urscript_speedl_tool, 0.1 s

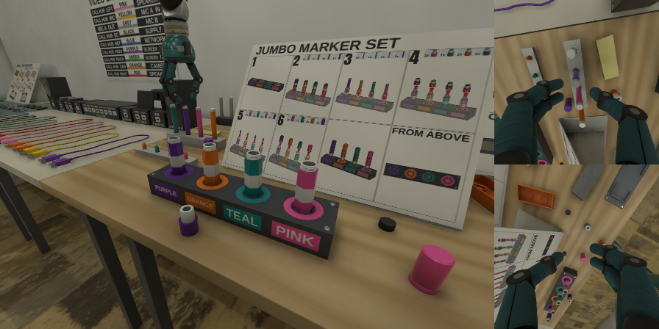R 313 -37 167, 1 100 0, 2 0 -100, 39, tips 0 -29 145, 12 28 146, -12 28 146. L -178 63 607, 0 100 0, 63 0 78, 39, tips 0 28 145, 12 -27 146, -12 -27 147. Base. Head 40 25. Camera 205, 0 42 91, 100 0 0

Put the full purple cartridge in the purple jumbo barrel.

speedl(in_tool([0.000, 0.000, 0.000, 0.00, 0.00, 0.00]), a=5) # right
rq_move(175) # right
set_thumb([0.000, 0.000, 0.000]) # right
set_index([0.000, 0.000, 0.000]) # right
set_middle([0.000, 0.000, 0.000]) # right
speedl(in_tool([0.000, 0.000, 0.000, 0.00, 0.00, 0.00]), a=5) # left
rq_move(177) # left
set_thumb([0.000, 0.000, 0.000]) # left
set_index([0.000, 0.000, 0.000]) # left
set_middle([0.000, 0.000, 0.000]) # left
set_base([0.000, 0.000, 0.00])
set_head([0.00, 0.00])
